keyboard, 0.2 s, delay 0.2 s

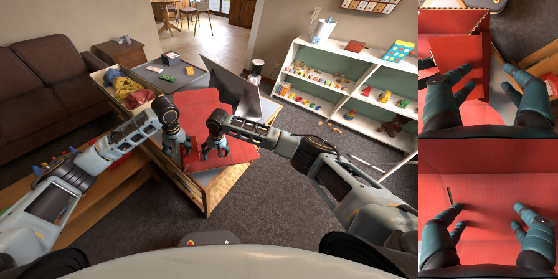R 30 578 359, 0 100 0, -98 0 -19, 85, tips 19 -50 131, 19 51 131, -19 50 131, -19 -51 131. L -131 503 327, 1 100 1, -98 1 -20, 52, tips 19 33 131, 19 -35 131, -19 -32 131, -19 33 131. Base. Head -3 53. Camera 1415, 0 80 61, 100 0 0

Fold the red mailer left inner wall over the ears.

R> middle 0 1 0 L> d3 r1 w1 z13 index 0 -3 0 middle 0 -1 0
